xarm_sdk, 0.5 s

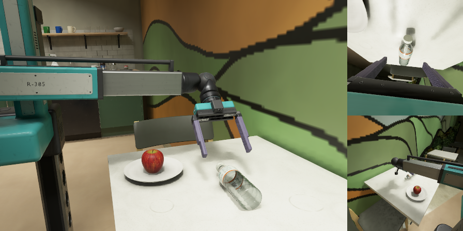R 206 738 831, 73 -6 -68, 8 100 0, 128. Camera 883 392 1118, -94 26 -23, 27 96 -4
arm.set_servo_cartesian([205.9, 737.9, 830.8, 179.7, 47.0, 175.2])
arm.set_gripper_position(849)

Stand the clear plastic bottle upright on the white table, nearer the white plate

arm.set_servo_cartesian([221.6, 735.9, 810.8, 179.6, 46.9, 175.2])
